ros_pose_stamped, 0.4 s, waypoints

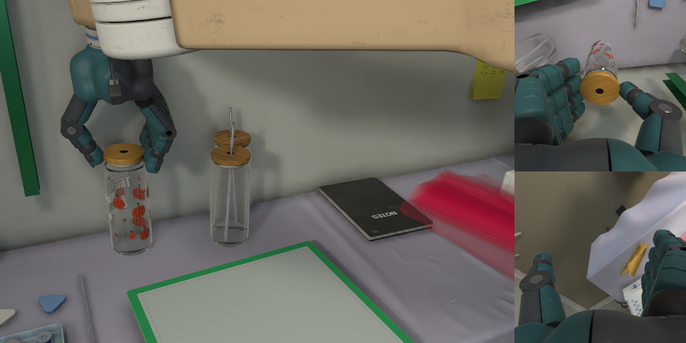R 661 -241 227, 0 0 -100, 0 100 0, 156, tips 0 -96 181, 43 93 184, 14 93 184, -14 93 184, -43 93 184. L 338 840 195, 13 6 -99, -62 78 -4, 60, tips 0 44 180, 43 -41 184, 14 -41 184, -14 -41 184, -43 -41 184. Camera -267 387 526, 84 30 -45, 36 -93 4
right_pose: {position: {x: 0.6615, y: -0.2411, z: 0.2268}, orientation: {x: 0.000, y: -1.000, z: 0.002, w: 0.001}}
right_gripper: {position: 0.1564}
right_thumb: {thumb_x: 0.0000, thumb_y: -0.0958, thumb_z: 0.1806}
right_index: {index_x: 0.0427, index_y: 0.0928, index_z: 0.1837}
right_middle: {middle_x: 0.0142, middle_y: 0.0929, middle_z: 0.1837}
right_ring: {ring_x: -0.0142, ring_y: 0.0928, ring_z: 0.1837}
right_little: {little_x: -0.0427, little_y: 0.0929, little_z: 0.1837}
left_pose: {position: {x: 0.3380, y: 0.8400, z: 0.1954}, orientation: {x: -0.331, y: 0.941, z: 0.005, w: 0.071}}
left_gripper: {position: 0.0597}
left_thumb: {thumb_x: 0.0000, thumb_y: 0.0442, thumb_z: 0.1797}
left_index: {index_x: 0.0427, index_y: -0.0412, index_z: 0.1836}
left_middle: {middle_x: 0.0142, middle_y: -0.0412, middle_z: 0.1836}
left_ring: {ring_x: -0.0142, ring_y: -0.0413, ring_z: 0.1836}
left_little: {little_x: -0.0427, little_y: -0.0412, little_z: 0.1835}

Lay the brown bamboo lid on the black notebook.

right_pose: {position: {x: 0.6614, y: -0.2410, z: 0.2269}, orientation: {x: 0.000, y: -1.000, z: 0.002, w: 0.001}}
left_pose: {position: {x: 0.3378, y: 0.8400, z: 0.1999}, orientation: {x: -0.331, y: 0.941, z: 0.004, w: 0.071}}
left_gripper: {position: 0.0446}
left_thumb: {thumb_x: 0.0000, thumb_y: 0.0282, thumb_z: 0.1767}
left_index: {index_x: 0.0427, index_y: -0.0327, index_z: 0.1824}
left_middle: {middle_x: 0.0142, middle_y: -0.0325, middle_z: 0.1823}
left_ring: {ring_x: -0.0142, ring_y: -0.0325, ring_z: 0.1823}
left_little: {little_x: -0.0427, little_y: -0.0329, little_z: 0.1824}
